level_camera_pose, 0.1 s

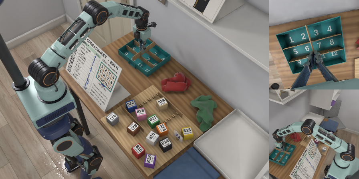R -5 1369 1333, 0 100 1, 68 0 -73, 2. Base. Camera 2251, -3 80 60, 100 4 0
R499842583500600501568500427002 B500500500

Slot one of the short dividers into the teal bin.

R499844583500600501568500427000
